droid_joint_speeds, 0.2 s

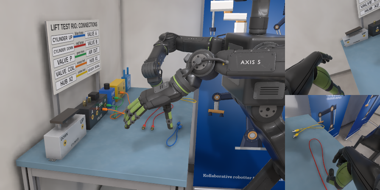R joints 94 30 -110 105 -78 105 65, 378 -214 80, 26 -35 -90, -94 -30 -15, 10, tips 18 30 106, 17 65 108, 6 44 74, -10 40 66, -22 39 60. L joints 15 101 -15 125 78 -41 45, 434 341 204, 13 -21 -97, -99 0 -14, 96, tips 15 12 123, 21 -106 124, 4 -106 125, -13 -107 122, -28 -104 102. Torso joints 447. Base. Camera 449 1017 487, 1 -96 -29, -100 -1 0

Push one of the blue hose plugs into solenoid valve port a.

[0.13, -0.50, -0.18, -0.21, 0.77, -0.34, 0.77, 0.90, 0.000, 0.000, 0.000, 0.000, 0.000, 0.000, 0.000, 0.000, 0.000, 0.000, 0.000, 0.000, 0.000, 0.000, 0.000, 0.00, 0.00, 0.04, 0.00, 0.03, -0.03, -0.01, 0.00, 0.000, 0.000, 0.000, 0.000, 0.000, 0.000, 0.000, 0.000, 0.000, 0.000, 0.000, 0.000, 0.000, 0.000, 0.000, -0.011, 0.000, 0.000, 0.00]
